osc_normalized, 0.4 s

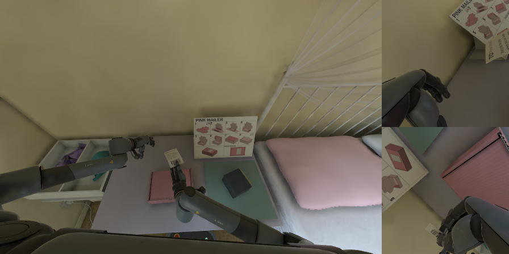R 426 93 964, 90 35 27, 24 11 -96, 0, tips 19 39 123, 24 52 121, 6 50 118, -14 62 121. L 534 283 934, 8 -3 -100, -92 39 -9, 77, tips 12 16 120, 26 -76 125, 6 -79 125, -15 -74 121. Base. Head 3 48. Camera 129 4 1597, 67 3 -74, 5 -100 0

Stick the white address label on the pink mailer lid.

[-0.131, 0.012, -0.104, -0.102, 0.209, -0.220, 1.00, 0.000, 0.000, 0.000, 0.000, 0.000, 0.000, 0.000, 0.000, 0.000, 0.000, 0.000, 0.000, 0.000, 0.000, 0.000, 0.000, 0.000, 0.000, -0.60, 0.000, 0.000, 0.000, 0.000, 0.000, 0.000, 0.000, 0.000, 0.000, 0.000, 0.000, 0.000, 0.000, 0.000, 0.000, 0.000, 0.000]
